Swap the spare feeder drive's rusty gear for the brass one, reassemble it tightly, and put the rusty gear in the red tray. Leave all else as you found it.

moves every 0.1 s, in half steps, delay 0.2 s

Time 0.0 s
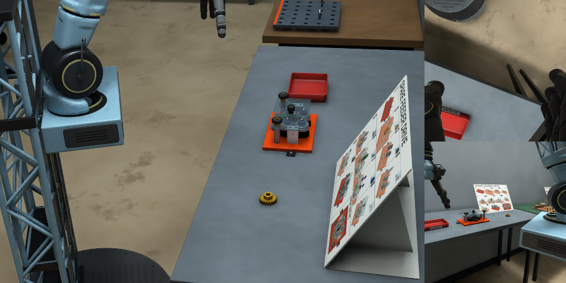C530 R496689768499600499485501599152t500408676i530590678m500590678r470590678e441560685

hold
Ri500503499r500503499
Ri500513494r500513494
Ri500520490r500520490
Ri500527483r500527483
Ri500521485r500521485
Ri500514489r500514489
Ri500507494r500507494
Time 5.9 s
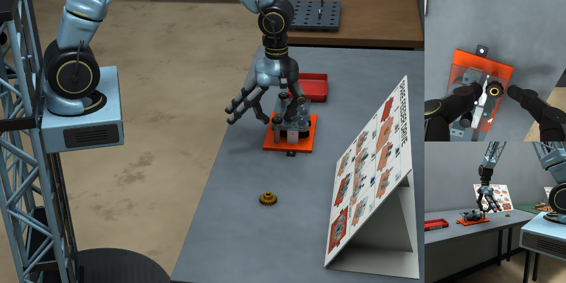C530 R532714650500600500400500495037t500468676i530625657m500529678r470625657e453563669

hold
Rt500502500m500498500
Rt500506500m500494500
Rt500509500m500491500
Rt500511500m500494500
R500500500500498500500t500501500m500495500
R500500500500496500500t500507497i500498501m500488496r500499501
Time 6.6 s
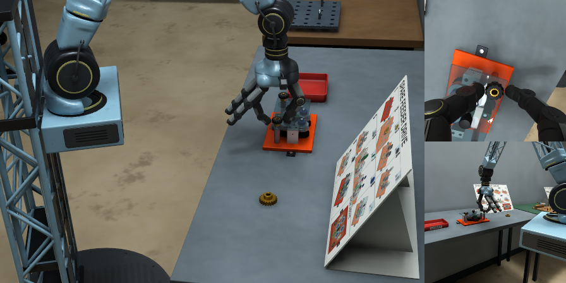C530 R532715650500600500400500495028t500473676i530625657m500524678r470625657e454563669

R498500500500492500500t500523490i500495504m500465483r500495504
R500500500500484500500t500537481i500493506m500448467r500493506
R500500500500474500500t500540478i500492506m500445461r500493506
R500500500500460500500t500541477i500492506m500444460r500492506
R500498498500448500500i500492506r500492506
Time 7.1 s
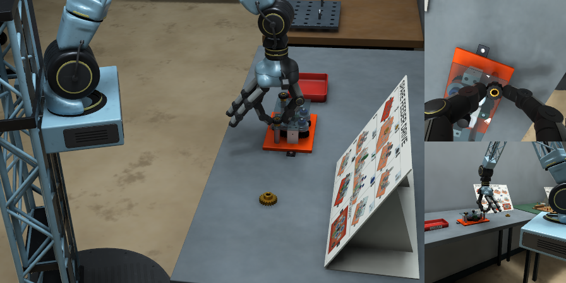C530 R532715650500600500401500489021t500476676i530621660m500520678r470621660e454563669

R498498498500440500500t500540478i500492505r500492506
R498498498500436500500i500492505r500492505
R498498498500436500500i500492505r500492505
R498498498500440498500i500492505
R498498498500462498500i500492504r500494503
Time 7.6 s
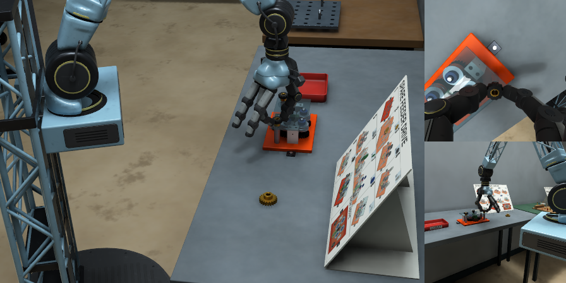C530 R533715650499600500417499444020t500476675i530608669m500520677r470609669e454562665

Ri500493504
Ri500494503r500495502
Rr500495502
R498498498502496500500t500527488m500458478r500497501
R498498498500472500500t500511496i500501499m500483494r500501500
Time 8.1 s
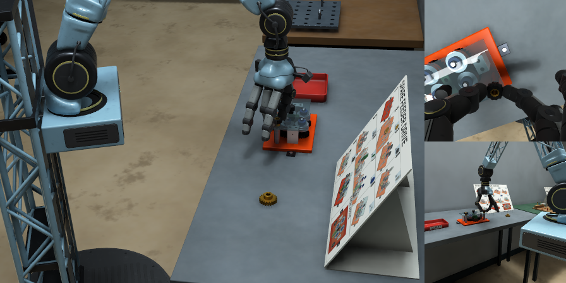C530 R533715650500600499437500422020t500476675i530597676m500520677r470600674e453562663

R498498498500446500500t500501500i500502499m500499500r500503499e498498476
R500498498500426500500t500501500
R500500498500414500500
R500500500500408500500i500501500
R500500500500406500500t500504499
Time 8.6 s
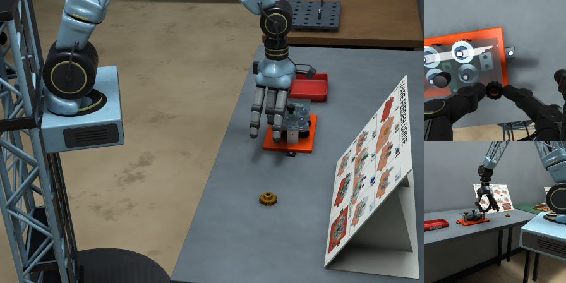C530 R533714649500600500468500405024t500474676i530597675m500521678r470600674e453562659

R500500498500408500500m500497499
R500500498500408500500t500505498m500496499
R500500500500408500500
R500500500500408500500t500506498m500495499
R500500498500408500500t500504499i500526483m500494498r500524484
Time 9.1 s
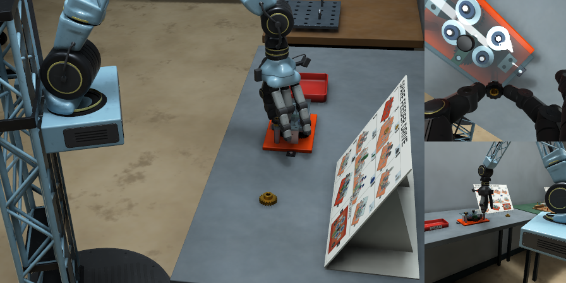C530 R533714650500600500543500410025t500474676i530598675m500522678r470600674e453562652

R500500498500408500500t500507498i500520487m500489496r500518488
R500500498500408500500t500510497i500507496m500483494r500505497e499504466
R500500500500408500500i500492505m500484494r500492505
R500498498500408500500t500510497i500492505
R500498500498406500500t500509497i500492505m500485495r500492505
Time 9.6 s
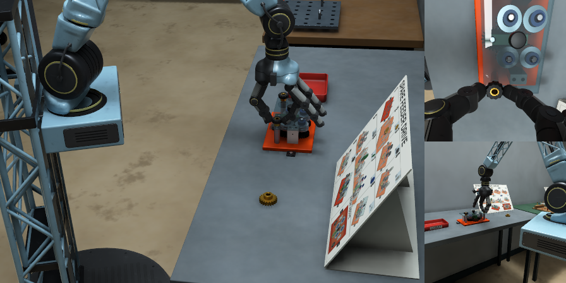C530 R533715650500600500599500483023t500475676i530616664m500521678r470616664e452562645

R500500500498406500500i500492505m500486495r500492505
R500500500500404500500i500492505r500492505
R500500498500404500500t500508497i500493504m500487495r500492504
R500500498500404500500e500508460
R500498500500404500500r500496502
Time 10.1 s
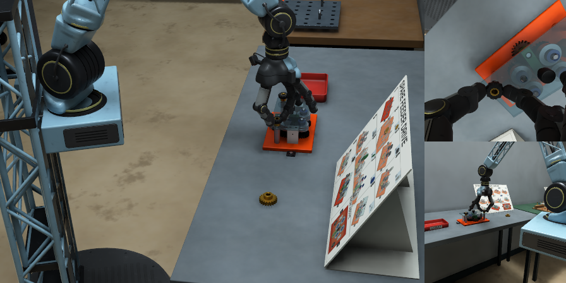C530 R533715650500600500576500565023t500475676i530602673m500521678r470603673e452563638

R500498498500404500500t500510497i500498501m500484494r500497501
R500500500498404500500m500482494r500497501
R500500498498404500500t500511496m500481493
R500498498500404500500t500511497
R498498498500404500500t500510497i500499500m500483494e500516449
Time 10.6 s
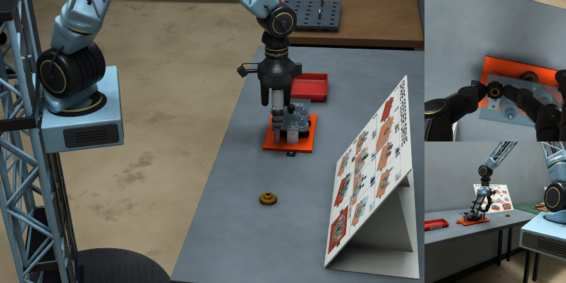C530 R533715650500600500496500600023t500475675i530598675m500521678r470595676e452565628

R500500498500402500500t500509497m500484494
R500500498500400500500i500499500m500485495
R500500498498400500500t500508497i500498500m500486495
R500500498498400500500
R500500498500400500500t500507498m500487496
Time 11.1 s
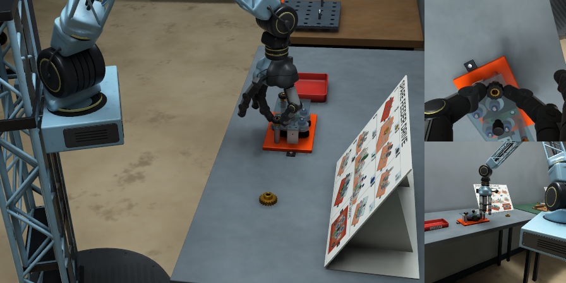C530 R532714650500600500419500558023t500475676i530596676m500521678r470594676e452569615

R500500498500400500500
R500500498500406500500t500508497m500486495
R500500498500436500500m500487495
hold
R500500500500496500500
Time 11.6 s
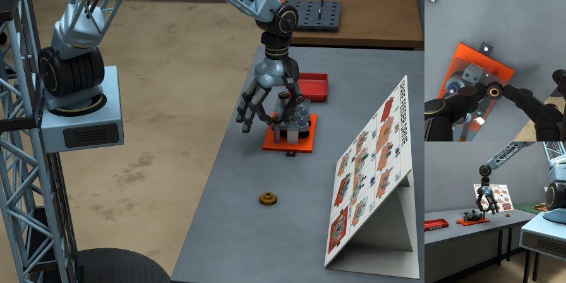C530 R532714650500600500405499470023t500475676i530594676m500521678r470594676e453577601

Rt500510497m500485495
Rt500509497m500486495
Rt500504499m500494498e497506490
Rt500499500m500501500e499512482
R500500500500506500500e499512482
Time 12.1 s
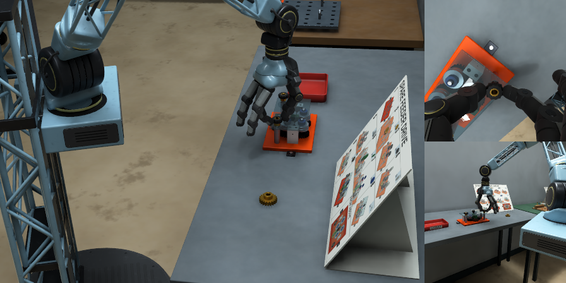C530 R532714650499600500409499459023t500474676i530594676m500521678r470594676e453578599

R500500500500512500500t500499500m500501500e500508488
R500500500500532500500t500499500
R500500500500554500500t500498500i500502499m500502500r500502499
R499500504500576500500t500495500m500504500e497462557
R500500502500590500500t500496500m500504500
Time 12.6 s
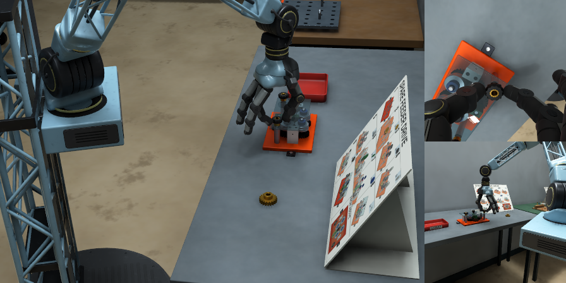C530 R533714649500600500403500475027t500472676i530594676m500523678r470594676e453580596

R500498502500596500500t500498500i500509496m500504500r500509496
R500498500500598500500i500515492r500518490
R500498500500598500500t500501500i500520488r500520488
R500500502500598500500i500518488r500516489
R500500500500598500500i500513490r500511491
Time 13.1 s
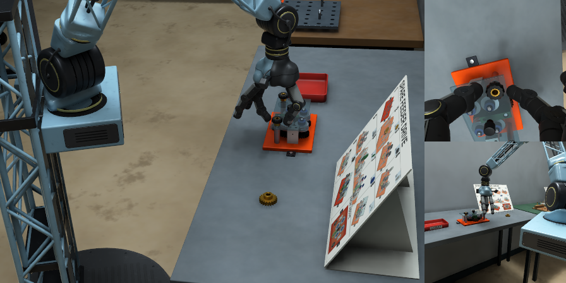C530 R532714650499600500418500557036t500469676i530606670m500528678r470608669e452571612

R500500500500598500500i500508494r500507494
R500498500500598500500r500505496
R502498500500598500500i500502498
R502500500500596500500r500501499
R500500500500596500500i500501499
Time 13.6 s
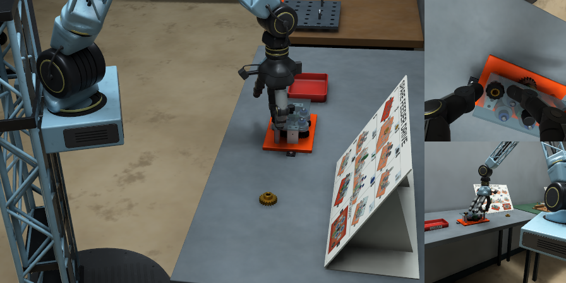C530 R533714650500600500496500600035t500469676i530625657m500528678r470624657e452566625

R500500500500594500500i500503497e499492531
R500498500500594500500i500503497
R500500498500594500500i500504496
R500500500500592500500i500503497
R500500500500592500500i500503497
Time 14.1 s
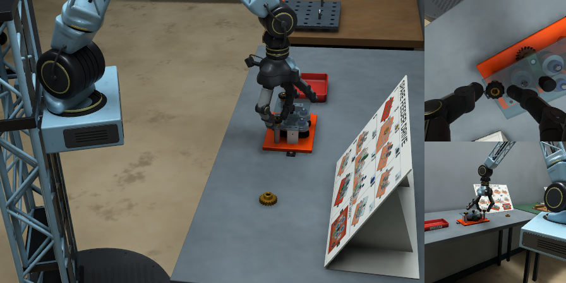C530 R533714650500600500575500566035t500469676i530620661m500528678r470624657e452564635

R500498500500594500500
R500498500500594500500i500503497
R500500500500594500500i500503497
R500500498500594500500i500503497
R500500498500592498500i500503497e499498520
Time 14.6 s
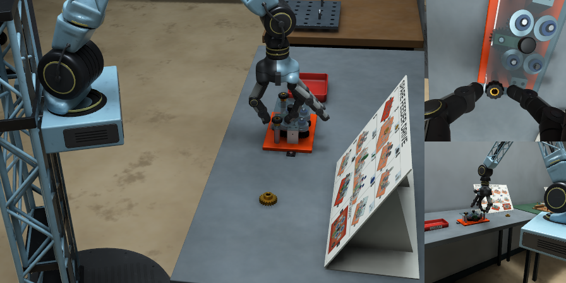C530 R533714650499600500600501493035t500469676i530619662m500528678r470624657e452562644

R500500500500592498500i500503497
R498500498500594500500i500504496
R498500502500594500500
R498500500500594500500i500506495
R500500500500594500500
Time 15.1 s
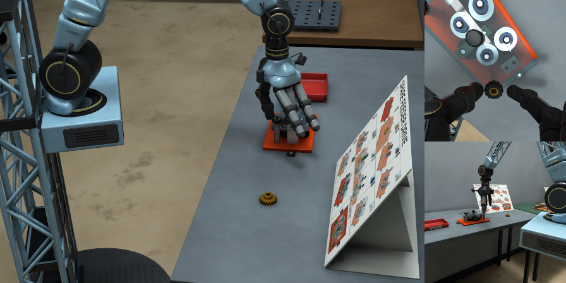C530 R533714649500600500550500414035t500469676i530615665m500528678r470624657e452562650

R500500500500592500500
R500500500500592500500i500505496
R498500500500594500500i500505496
R500500500500594500500i500505496
R500500500500594500500i500504496
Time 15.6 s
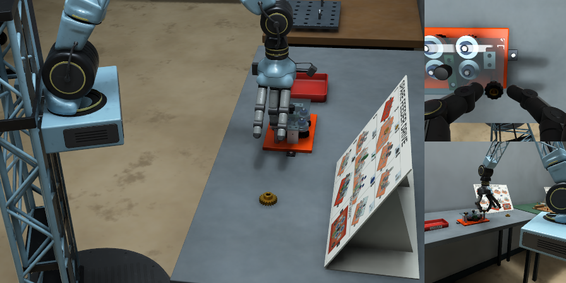C530 R533714649500600500474500403035t500469676i530619662m500528678r470624657e453562658

R500500500500594500500e501500520
R498500500500592500500
R498500500500592500500
R500500502500594500500
R500500502500574500500
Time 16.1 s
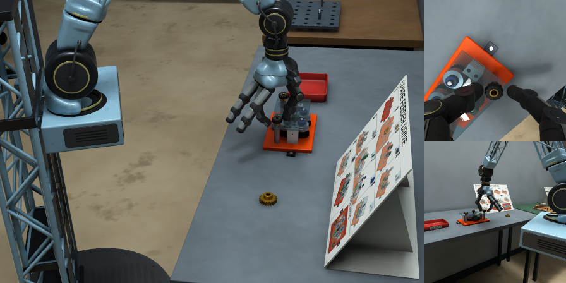C530 R532714649500600500406500466035t500469676i530624657m500528678r470624657e453562664

R500500500500534500500
R500500500500508500500
hold
hold
R498500500500498500500t500504500m500497500
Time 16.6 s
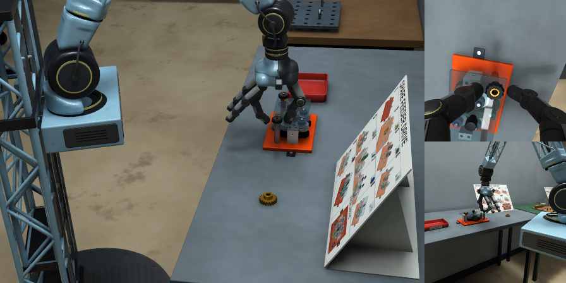C530 R532714650500600500400500509035t500469676i530624657m500528678r470624657e454563669

Rt500505500m500495500
Rt500505500m500495500
R500500498500498500500t500501500m500499500
R500500498500496500500t500504498i500498502m500495498r500498502
R500500500500488500500t500508497i500494505m500488496r500494505
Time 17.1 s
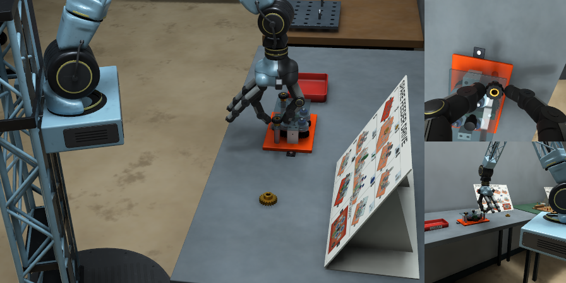C530 R532714650500600500400500508027t500473676i530624657m500524678r470624657e453563669

R500500500500456500500t500513495i500493506m500481492r500493506
R500498500500424500500t500513496i500492506m500481493r500492506
R500498500500410500500t500514495i500492506m500481493r500492506
R500498500500408500500i500492506r500492506
R500498500500408500500i500492505r500492505
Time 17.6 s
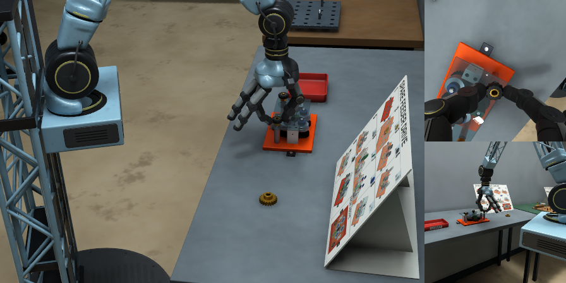C530 R532715650500600500405500468023t500475675i530616664m500521677r470616664e453562667

R500498500500406500500i500492505r500492505
R500498500500406498500i500492505r500492505
R500498498500408498500i500492505r500492505
R500498498500408500500t500514496i500492504r500492504
R500498500500408500500
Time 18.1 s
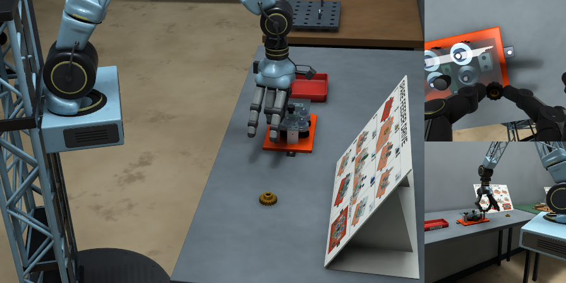C530 R533715650500600500455500411022t500475675i530605671m500521677r470605671e453562660

R500498498500408500500i500495502r500496502
R500498498500408500500i500496502r500497501
R500498498500408500500
R500498498500408500500
R500498498498408500500
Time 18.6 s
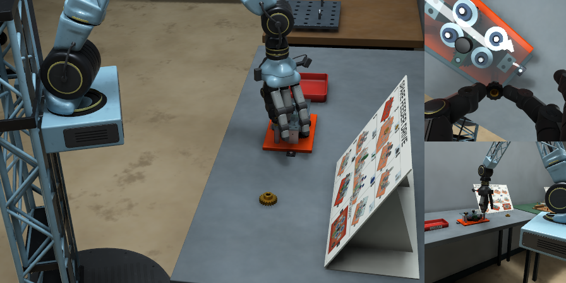C530 R533714650500600500547500412022t500475676i530595676m500521677r470596676e453562653

R500498498498408500500
R500498498500408500500
R500498498500406500500e496504464
R500498498500406500500
R500498498500408500500
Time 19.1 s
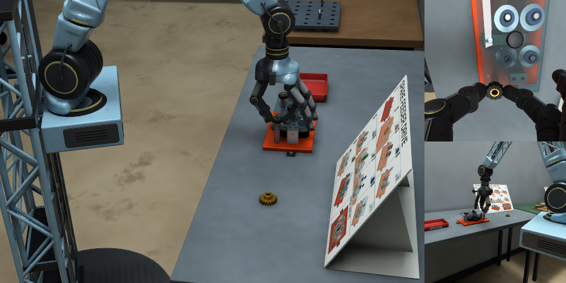C530 R533714650500600500598500478022t500475676i530594677m500521677r470595676e452562647

R500498498500408500500
R502498498500408500500
R502498498500408500500
R502498498500406500500
R500500498498404500500
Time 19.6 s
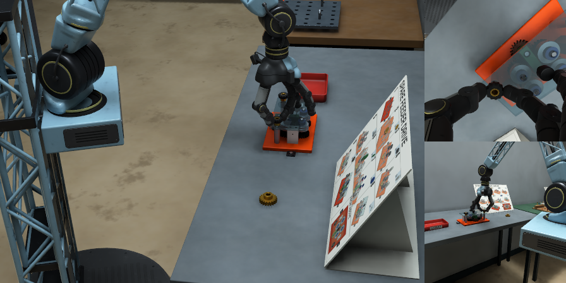C530 R533714650500600500580500560022t500475676i530596676m500521677r470595676e452563639

R502500498498404500500
R502498500500404500500t500512495m500482493
R500498500500402500500e499510454
R500500500500402500500
R502500500500404500500
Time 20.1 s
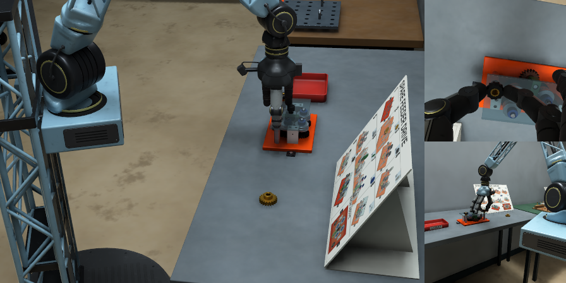C530 R532714650500600500503500600022t500476676i530594677m500522677r470596675e452564630

R500498500500404500500
R500498500500402500500t500513496m500481493r500499501
R500498500500402500500
R500498500500404500500
R500500500500402500500
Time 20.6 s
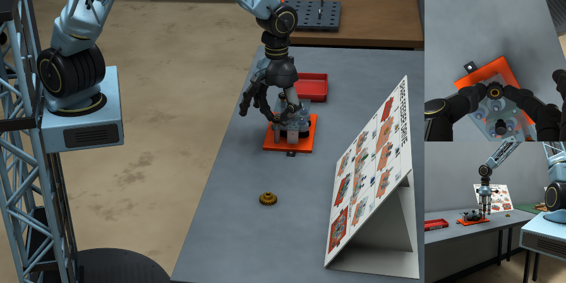C530 R532714650500600500422500563022t500476675i530594677m500521677r470595676e452568618

R500500500500400500500
R500500500500400500500e501532439
R500500500500404498500t500512495m500482493
R500498500500432498500
R498498500500470500500
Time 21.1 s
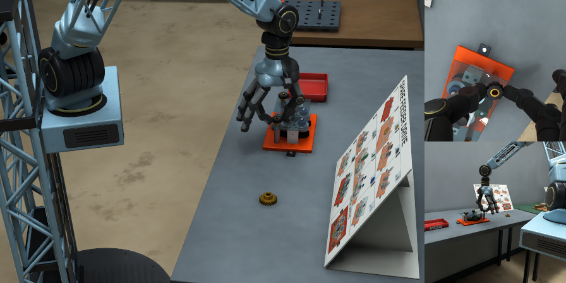C530 R533714650500600500403500476022t500476676i530594677m500521677r470595677e453575604

hold
hold
R500498500500502500500t500512496m500483494e500506490
R500498500500504500500t500506498m500492497e501512482
R500498500500508500500t500499500m500500501e501510482
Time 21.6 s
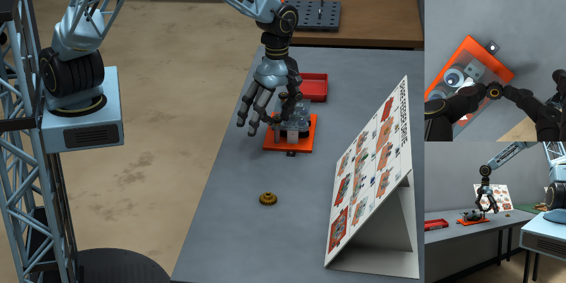C530 R533714650500600500410500455023t500475675i530594677m500521677r470595677e453578598

R498500500500514500500m500501500e500506490
R498500500500534500500
R500500500500558500500t500499500m500501500e494472541
R500498502500580500500t500498500m500502500
R500498502500592500500t500497500m500504500
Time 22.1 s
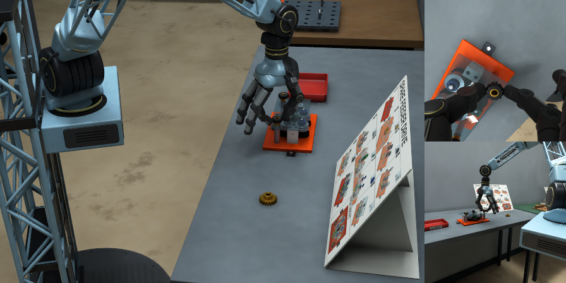C530 R532714650500600500403500474026t500473676i530594677m500523678r470595677e453580596

R500500500500598500500
R500500500500598500500i500513493m500503500r500512494
R500498500500598500500i500517491r500517491
R500498500500598500500t500499500i500517490r500517490
R500498502500598500500i500516489m500501500r500515489
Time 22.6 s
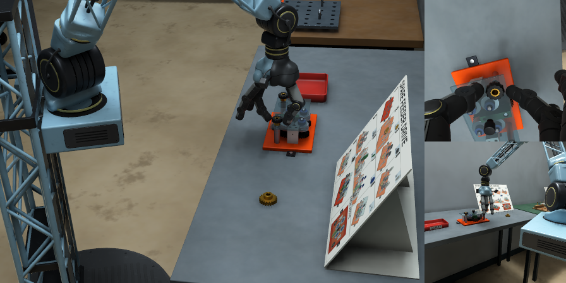C530 R532714650500600500418500557033t500470676i530601673m500527678r470601674e452571612

R500500500500598500500i500514490r500513490
R502500500500598500500i500510492r500510492
R502500500500596500500r500506495
R500500500500594500500i500502498r500503497
R500498500500594500500i500503497
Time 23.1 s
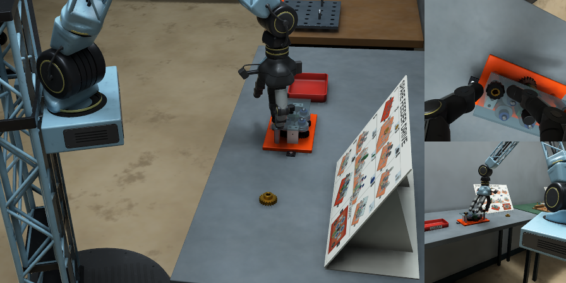C530 R533714650500600500496500600035t500469676i530622659m500528678r470622659e452566625

R500498500500594500500
R500500500500594500500i500504496
R500500500500594500500
R500498500500594500500e500494524
R500500500500594500500
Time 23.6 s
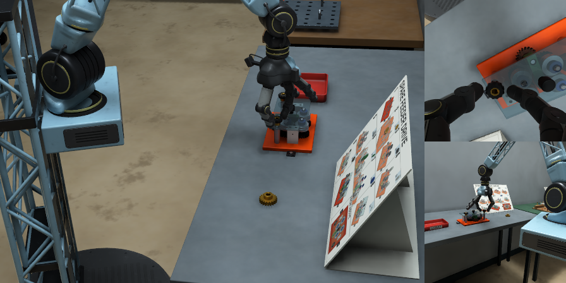C530 R533714650499600500575500566035t500469676i530622660m500528678r470624657e452563636

R500500498500594500500
R500500500500594500500
R500498500500594498500
R500500498500594498500
R500500498500594500500
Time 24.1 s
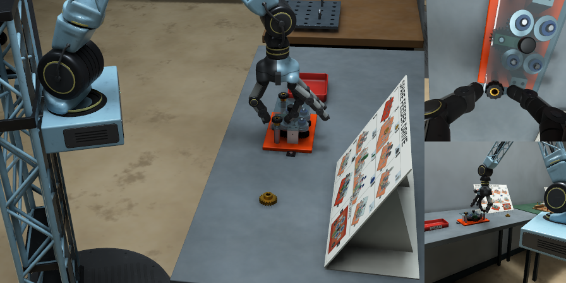C530 R533714650499600500599501484035t500469676i530622660m500528678r470624657e452562643

R500500500502592500500
R500500500500592500500
R498500500500594500500
R498500500500594500500
R498500500500594500500e501500520
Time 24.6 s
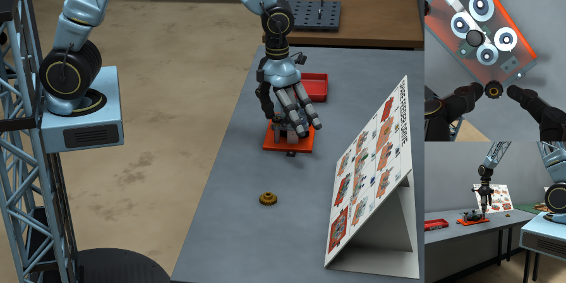C530 R533714649500600500551500414035t500469676i530622660m500528678r470624657e452562651

R500500500500594500500
R500500500500594500500
R500500500500594500500
R498500500500594500500
R498500500500594500500
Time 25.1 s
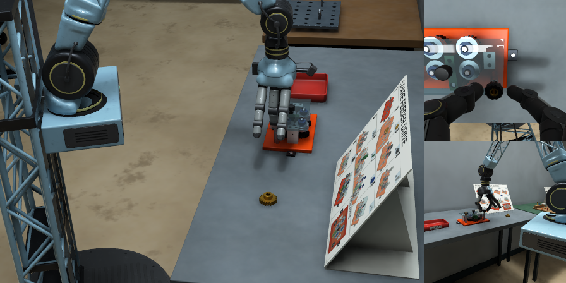C530 R533714649500600500465500406035t500469676i530622660m500528678r470624657e452562657

R498500500500594500500
R500500502500594500500
R500500500500594500500
R500500500500592500500e501502522
R498500500500568500500
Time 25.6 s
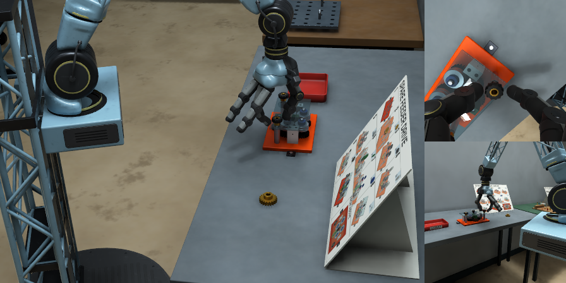C530 R532714650500600500405500468035t500469676i530622660m500528678r470624657e453562665

R500500500500532500500
hold
hold
Ri500503497
Rt500504500m500497500
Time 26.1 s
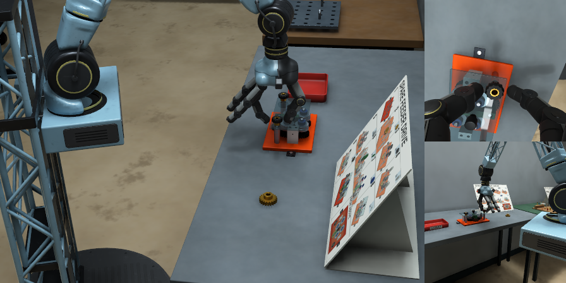C530 R532714650500600500400500508035t500469676i530622660m500528678r470624657e453562669

Rt500505500m500495500e502502510
hold
R500500500500498500500t500504500m500496500
R500500500500496500500t500503499i500503497m500496499r500499501
R500500500500488500500t500508497i500499500m500489496r500496504
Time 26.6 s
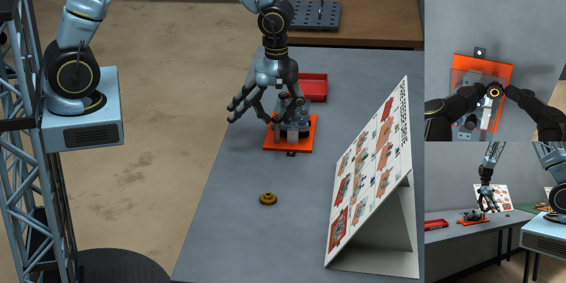C530 R532714650500600500400500507028t500473676i530621660m500524678r470624657e453563670

R498500500500456500500t500513495i500496503m500481492r500493506
R500498500500424500500t500513495i500494505m500481492r500492506
R500498498500410500500t500514496i500495504m500481493r500492506
R500498500500408500500i500496503r500492506
R500498500500408500500r500492505
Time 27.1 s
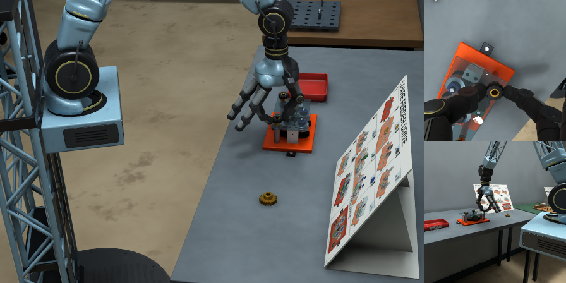C530 R532714650500600500405500468023t500475675i530613667m500521677r470617663e453562667

R500498498500406500500i500497502r500492505
R498498498500406500500r500492505
R500498498500408500500r500492505
R500498498500408500500t500514495i500499500r500492505
R500498498500408500500i500499501r500492504
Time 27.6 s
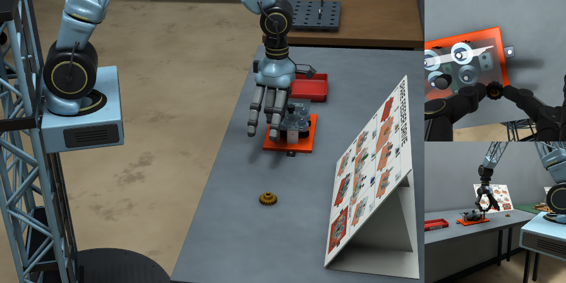C530 R533714650500600500456500410022t500475676i530608670m500521677r470606670e453562660

R500498498500408500500i500497502
R500498498500408500500i500496502e497500468
R500498498500408498500i500499501r500498501
R500498498500408498500i500499500
R500498498498408500500i500498501
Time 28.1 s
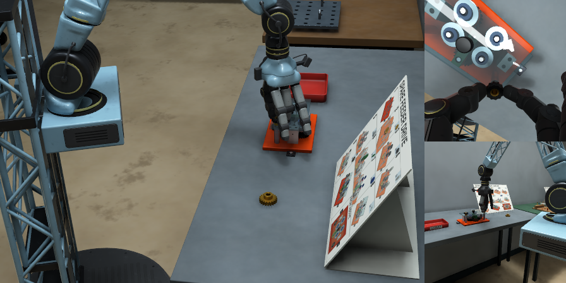C530 R533714650500600500547500412022t500475676i530604672m500521677r470596676e452562654

R500500498498408500500i500499500
R500498498500408500500i500497501
R500498498500408500500
R502500498500406500500i500495502
R502498498500406500500i500495502
